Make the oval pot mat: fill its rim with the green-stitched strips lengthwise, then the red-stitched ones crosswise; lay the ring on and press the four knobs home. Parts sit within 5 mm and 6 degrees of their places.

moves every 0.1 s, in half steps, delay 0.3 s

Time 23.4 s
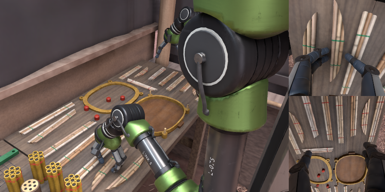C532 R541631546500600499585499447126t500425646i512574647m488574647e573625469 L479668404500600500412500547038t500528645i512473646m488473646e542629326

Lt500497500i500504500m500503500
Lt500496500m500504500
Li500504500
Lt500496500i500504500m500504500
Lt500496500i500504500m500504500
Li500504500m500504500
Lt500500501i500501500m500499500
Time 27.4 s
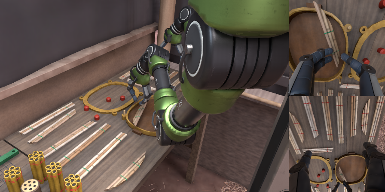C532 R541631546500600499585499447126t500425646i512574647m488574647e573625469 L504654487500600500417500555019t500518644i512482646m488482645e528612394

Lt500501501i500499501
hold
Li500499500
hold
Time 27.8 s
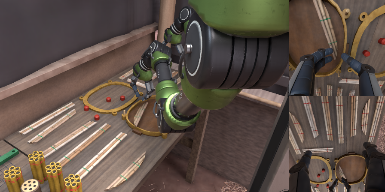C532 R541631546500600499585499447126t500425646i512574647m488574647e573625469 L506653493500600500417500555020t500519645i512482646m488482646e528610397

hold
Lt500508502i500492502m500492502
Lt500525505i500474505m500475505
Lt500539503i500467504m500467504
Lt500542499i500457499m500457499
Lt500532495i500473497m500472497
Li500481496m500481496
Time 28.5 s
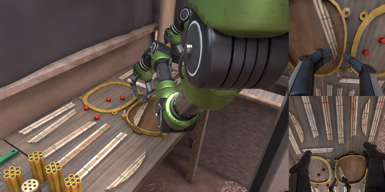C532 R541631546500600499585499447126t500425646i512574647m488574647e573625469 L506653493500600501417500555052t500535650i512466651m488467651e528610397

Lt500508497i500489496m500489496
Li500492498m500492498
Lt500498500i500499499m500499499
L502500493500498500500t500496502i500502501m500503501
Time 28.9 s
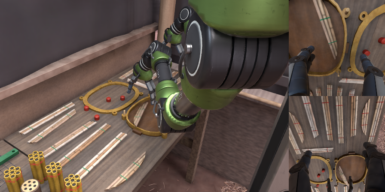C532 R541631546500600499585499447126t500425646i512574647m488574647e573625469 L506653493500600501417500555124t500573646i512432648m488432648e528610397

L502500490500494500500t500497500i500503500m500503500
L501502480500488500500t500491499i500509499m500509499
L500504473500482500500t500499500i500501500m500501500
L500506467500478500500t500500499i500500499m500500499
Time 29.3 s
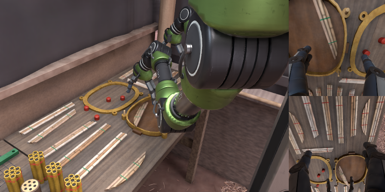C532 R541631546500600499585499447126t500425646i512574647m488574647e573625469 L506653493500600501417500555125t500572647i512429647m488429647e528610397

L500508465500476500500t500494499i500506499m500506499
L500508465500476500500t500490499i500511499m500511499
L498508463499476501500t500489500i500511500m500511500
L498508463499476501500t500488500i500512500m500512500
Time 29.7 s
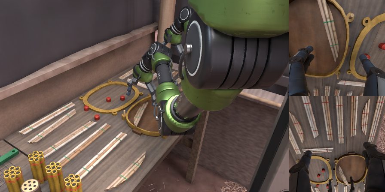C532 R541631546500600499585499447126t500425646i512574647m488574647e573625469 L506654489500600501412500547119t500569646i512432647m488433647e529612395

L498506466500476500500t500488500i500512500m500513500
L497506467500478500500t500489499i500512499m500512498
L497506470500480500500t500488494i500512493m500512492
L497504476500484500500t500488489i500513488m500513486
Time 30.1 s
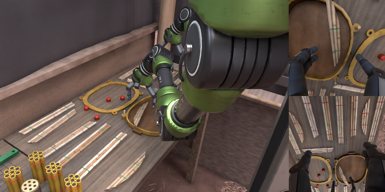C532 R541631546500600499585499447126t500425646i512574647m488574647e573625469 L506656484500600501406500535089t500554646i512447647m488448647e529614392

L498502483500488500500t500487486i500512486m500512487
Lt500491492i500506495m500505496
L500500492t500498499i500501500m500501500
Lt500499497i500501497m500501498
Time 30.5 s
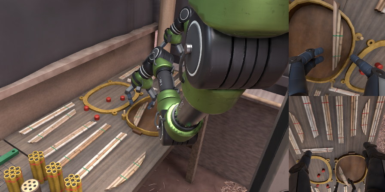C532 R541631546500600499585499447126t500425646i512574647m488574647e573625469 L505657480500600501403500525056t500538638i512464638m488465636e529615390

Lt500498497i500502496m500502497
Li500502496m500502497
L501498499t500501500i500499500m500499500
L501500499t500499500i500501500m500501500
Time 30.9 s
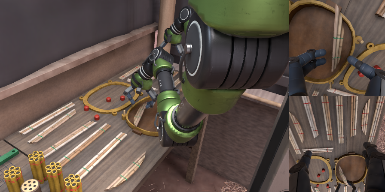C532 R541631546500600499585499447126t500425646i512574647m488574647e573625469 L505657479500600501403500523047t500533632i512469633m488469632e529615389

L500504497499500501500m500501500
L502510496t500498499
L503522494496500501500
L503532494493500501500
L503540494491500503500
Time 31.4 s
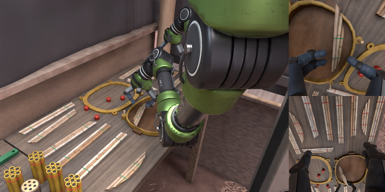C532 R541631546500600499585499447126t500425646i512574647m488574647e573625469 L505657479500600500403500523043t500531630i512470631m488470631e529615390

L502542496491500503500
L503542497491500503500
L502538496
L502530496494500503500
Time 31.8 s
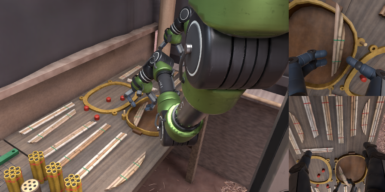C532 R541631546500600499585499447126t500425646i512574647m488574647e573625469 L505662478499600496403500523042t500530629i512470631m488471631e529615390

L502520496
L503512497
hold
hold
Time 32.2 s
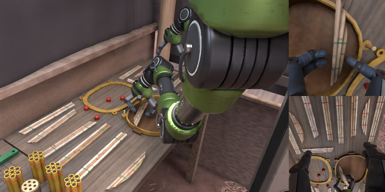C532 R541631546500600499585499447126t500425646i512574647m488574647e573625469 L506668478498600493403500523042t500530629i512470631m488471631e530614392

hold
L500498497t500496500i500505500m500505500
Lt500495500
Lt500495500i500505500m500506500
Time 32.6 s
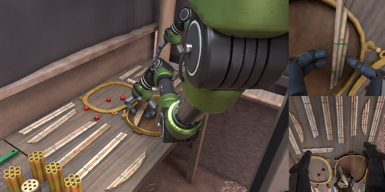C532 R541631546500600499585499447126t500425646i512574647m488574647e573625469 L506670478497600492403499523042t500530629i512470631m488471631e530614392

Lt500495500i500505500m500506500
Lt500495500i500505500m500505500
Lt500495500i500505500m500506500
Lt500501500i500505500m500501500
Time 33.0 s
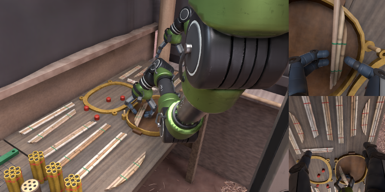C532 R541631546500600499585499447126t500425646i512574647m488574647e573625469 L506670478497600492403499523030t500524629i512476631m488477631e530614392

Lt500498499i500501499m500502499
Lt500496497i500502498m500503498
hold
Lt500495498
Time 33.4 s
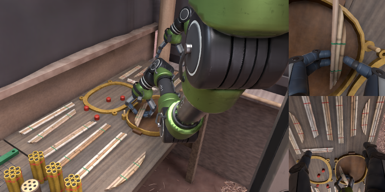C532 R541631546500600499585499447126t500425646i512574647m488574647e573625469 L506669478497600492403499523027t500523630i512480631m488479631e530614392

hold
hold
L500492497t500497499m500503499
L501486499500502500500
L503486503503504500500
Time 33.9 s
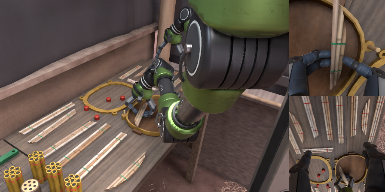C532 R541631546500600499585499447126t500425646i512574647m488574647e573625469 L506670478497600492403499523024t500521629i512479630m488480631e530614392

L503488509503510500500i500502500
L502492520507516502500t500499500i500502500m500502500
L503492530508522503500t500499502i500502501m500502501
L506492536510526505500t500497502i500504501m500504501
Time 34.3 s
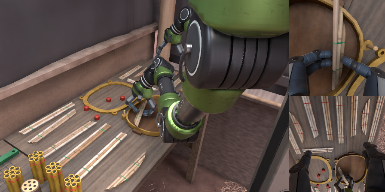C532 R541631546500600499585499447126t500425646i512574647m488574647e573625469 L506668478497600493403499525020t500518628i512481630m488482630e530614392

L507492537510528505500i500504501m500504501
L507492537510528505500t500496500i500505500m500505500
L506492536511528506500t500495500i500505500m500505500
L504490534511526506500t500495500i500505500m500505500
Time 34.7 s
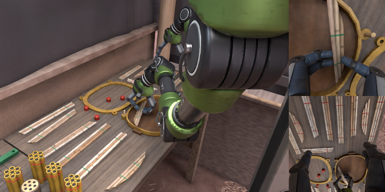C532 R541631546500600499585499447126t500425646i512574647m488574647e573625469 L506667484495600497407496537014t500516629i512484631m488486631e530614392

L505490531510524505500t500495500i500505500m500505500
L505492526508520503500t500495500i500505500m500505500
L504494519506514503500t500495500i500505500m500505500
Lt500499500i500501500m500501500
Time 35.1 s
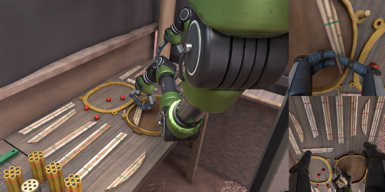C532 R541631546500600499585499447126t500425646i512574647m488574647e573625469 L507666490492600503414492550003t500511629i512490631m488491631e531613393

Lt500498499i500502499m500502499
Lt500497498i500503498m500503498
hold
Li500502499
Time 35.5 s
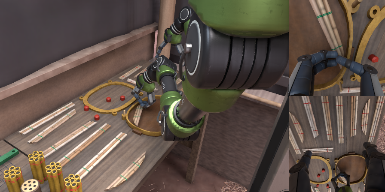C532 R541631546500600499585499447126t500425646i512574647m488574647e573625469 L507665492491599506417489555000t500506629i512494630m488495630e531613393

Lt500498499
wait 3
L500498497
hold
hold
L497498491499496499500t500500499i500499500m500501499
L498496486497490497500t500502500m500498500
L495496477496482496500t500512501i500489501m500488501
L495496469493474493500t500521502i500483501m500480501
L493498463492468491500t500519501i500479501
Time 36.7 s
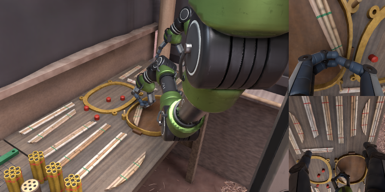C532 R541631546500600499585499447126t500425646i512574647m488574647e573625469 L507665492492600505416490553000t500506628i512494630m488496630e531613393

L493498460490466493500t500514500m500485500
L491498461490464493500
L491498461489464494500t500503500i500497500
L491498461489464494500
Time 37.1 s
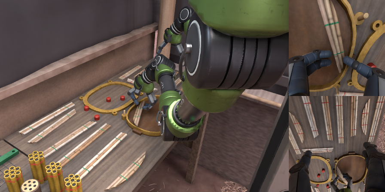C532 R541631546500600499585499447126t500425646i512574647m488574647e573625469 L506665487495600501409495540033t500526630i512475631m488477631e530613393

L491500461489466494500
L495510469490474495500
L498520477494482497500
L500522486
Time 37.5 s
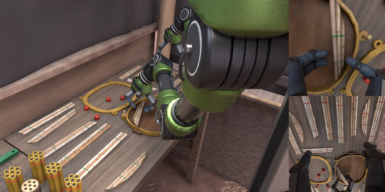C532 R541631546500600499585499447126t500425646i512574647m488574647e573625469 L505665481499600495403500522040t500529630i512472631m488472631e529612394

L502520493t500497500i500503500m500503500
L504516496t500497499i500502499m500502499
L506514497t500497500i500502500m500503500
Lt500498499i500502499
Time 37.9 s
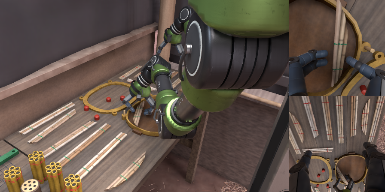C532 R541631546500600499585499447126t500425646i512574647m488574647e573625469 L504668478501600492401502515039t500529630i512473631m488472631e529612394

Lt500500501i500500501m500500501
Li500501500m500501500
Lt500496500i500504500m500504500
Lt500498499i500501499m500502499
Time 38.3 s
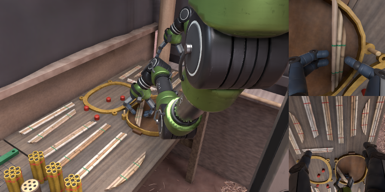C532 R541631546500600499585499447126t500425646i512574647m488574647e573625469 L505670478501600492401502515034t500526629i512475630m488475631e529612394

Lt500496498i500502499m500503499
Lt500499500i500501500m500501500
Lt500498500i500502500m500502500
Lt500499501i500502501
Lt500499500i500501500
Li500501500
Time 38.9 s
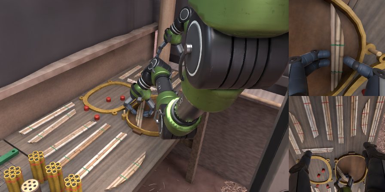C532 R541631546500600499585499447126t500425646i512574647m488574647e573625469 L505670478501600492401502515027t500522629i512478630m488478630e529612394

Lt500498500m500501500
Lt500497499i500502500m500502500
hold
hold
Lt500499500
hold
Lt500500501
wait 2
L503498500510494502500i500501500
L504496502517488503500i500499500m500499500
L504494502517488503500t500502500i500498500m500498500
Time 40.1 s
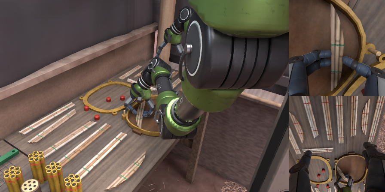C532 R541631546500600499585499447126t500425646i512574647m488574647e573625469 L505670478501600492401502515023t500520629i512480631m488480630e529612394

L504496502t500503500i500496500m500497500
L503500500t500506500i500494500m500494500
L503504500t500507500m500494500
L501506499i500496500
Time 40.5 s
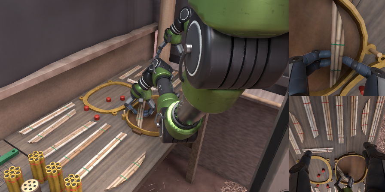C532 R541631546500600499585499447126t500425646i512574647m488574647e573625469 L505670479500600500400500509026t500522629i512478631m488479630e529614391

L501506499
hold
hold
hold
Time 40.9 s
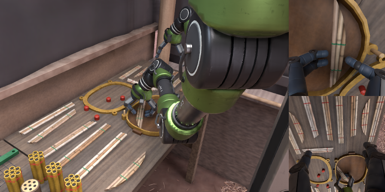C532 R541631546500600499585499447126t500425646i512574647m488574647e573625469 L506671479500600500400500509038t500528629i512473631m488473630e529614391

hold
hold
L500502497
L499504499
hold
L500504497
Lt500501501
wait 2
Lt500496501i500505500m500505500
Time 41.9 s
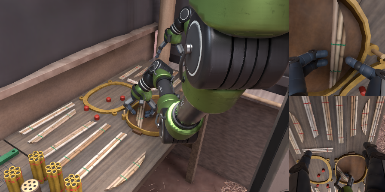C532 R541631546500600499585499447126t500425646i512574647m488574647e573625469 L505671479499600500400499509038t500528629i512472631m488473630e529614391

hold
Li500505500m500505500
Lt500496500i500505500m500505500
Lt500496500i500505500m500505500
Lt500496500i500505500m500505500
Lt500500501i500501500m500500499
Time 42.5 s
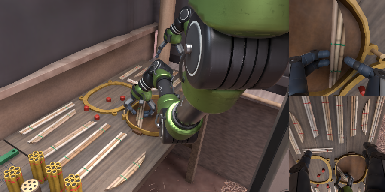C532 R541631546500600499585499447126t500425646i512574647m488574647e573625469 L505671480499600500400499509030t500525629i512477631m488477630e529614391

Lt500498499i500501499m500501499
Lt500497499i500502499
L502500496m500503499
L502490496t500497499i500503499
L502482496
L500476497
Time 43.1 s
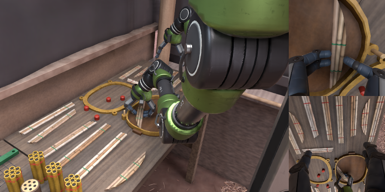C532 R541631546500600499585499447126t500425646i512574647m488574647e573625469 L505671480499600500400499509026t500523629i512480631m488480630e529614391

L500476500500502500500
L501484504500508500500
L505490512500518500500t500498500m500502500
L508496517500528500500t500499502i500503501m500502501
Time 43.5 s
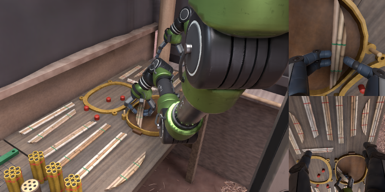C532 R541631546500600499585499447126t500425646i512574647m488574647e573625469 L505669479500600500400500509022t500521628i512482630m488482630e529614391

L511498523500534500500t500497502i500504501m500504501
L512500527500538500500t500497502i500504501m500504501
L513500529503540500500t500495500i500505500m500505500
L515498530503540500500t500495500i500505500m500505500
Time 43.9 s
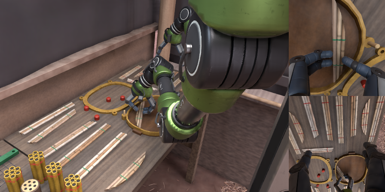C532 R541631546500600499585499447126t500425646i512574647m488574647e573625469 L506668482500600500402500521018t500519629i512484631m488484630e530614392

L515498527503540500500t500494500i500505500m500505500
L513498526500536500500t500495500i500505500m500505500
L512498522500530500500t500495500i500505500m500505500
L509498516500524500500t500495500i500505500m500505500
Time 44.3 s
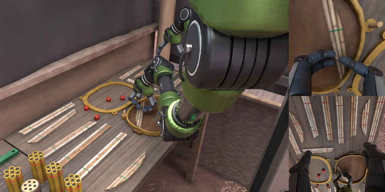C532 R541631546500600499585499447126t500425646i512574647m488574647e573625469 L508668487500600500409500541006t500513630i512490631m488490631e530613393

L507498510501516499500t500497500i500501500m500501500
Lt500497499i500502499m500502499
Lt500496497i500503498m500503498
Lt500497498
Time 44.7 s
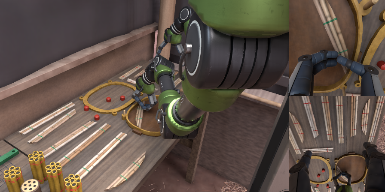C532 R541631546500600499585499447126t500425646i512574647m488574647e573625469 L510668490500600500416500554000t500508630i512495631m488495631e530612394

Li500503499
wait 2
L499494493501494501500t500498499
L498488489501488501500
L494478481500478500500
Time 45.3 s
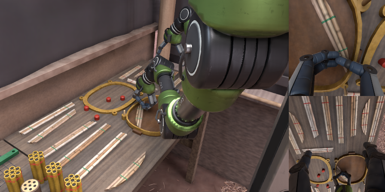C532 R541631546500600499585499447126t500425646i512574647m488574647e573625469 L510668490500600500417500555000t500506628i512497630m488496630e530612394

L489472477500470500500
L487466471500464500500
L487464468500462500500
L488464467500462500500
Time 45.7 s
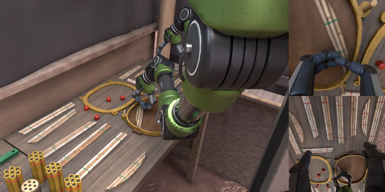C532 R541631546500600499585499447126t500425646i512574647m488574647e573625469 L509665488500600501412500547000t500506628i512497630m488496630e530613393

L488464467499462501500
L490468469499464501500
L491470470499468501500
L494476476500474500500
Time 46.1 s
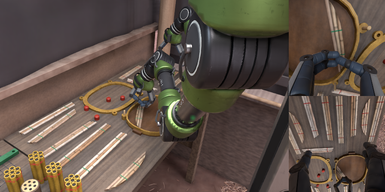C532 R541631546500600499585499447126t500425646i512574647m488574647e573625469 L507660484500600501404500529000t500506628i512497630m488496630e530614392

L494482481500480500500
L496488487
hold
hold
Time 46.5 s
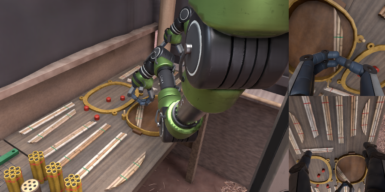C532 R541631546500600499585499447126t500425646i512574647m488574647e573625469 L506656480499600501401499513000t500506628i512497630m488496630e529614392

hold
L501498499
hold
Lm500501500
Lt500504505i500496503m500495506
Lt500528519i500472518m500474518
Lt500554520i500456521m500451520
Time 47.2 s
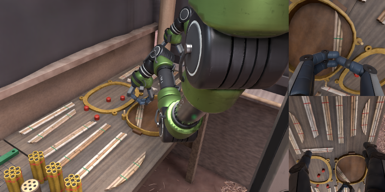C532 R541631546500600499585499447126t500425646i512574647m488574647e573625469 L505655480499600501401499511000t500506628i512497630m488496630e529614392

Lt500560511i500442512m500442511
Lt500542500i500453500m500453500
hold
Lt500509497i500487496
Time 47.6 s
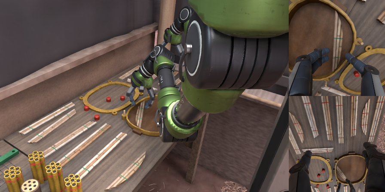C532 R541631546500600499585499447126t500425646i512574647m488574647e573625469 L505655480499600501401499511081t500552650i512456651m488453651e529614392

hold
Lt500498499i500503499m500503499
L500500497t500489500i500512500m500511500
L500502497t500488500i500512500m500511499
